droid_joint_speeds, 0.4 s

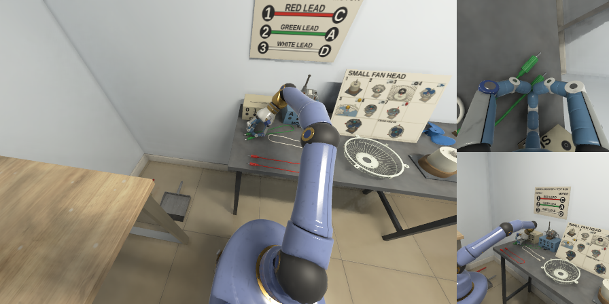R joints 11 58 31 49 9 89 -48, 613 146 809, -26 54 -80, 60 74 30, 5, tips 0 -12 133, 8 4 132, -9 6 133. Torso joints 330. Base. Camera 16 163 1350, 64 11 -76, 17 -99 0

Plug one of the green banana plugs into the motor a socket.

[0.20, -0.24, 0.03, 0.18, 0.23, -0.13, 0.31, 1.00, 0.000, 0.002, -0.003, -0.005, -0.002, -0.003, 0.005, -0.005, -0.006, 0.001, 0.000, 0.000, 0.000]
